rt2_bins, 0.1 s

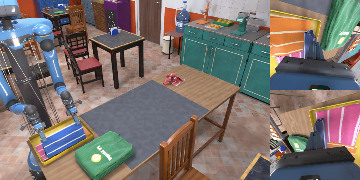R 607 -121 942, 50 0 -87, -87 0 -50, 4. L 606 130 940, 50 0 -86, 86 1 50, 4. Base. Camera 1770 -244 1981, -65 52 -56, 65 76 -3

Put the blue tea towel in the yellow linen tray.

0 125 128 125 128 128 128 247 125 128 125 128 128 128 246 128 128 128
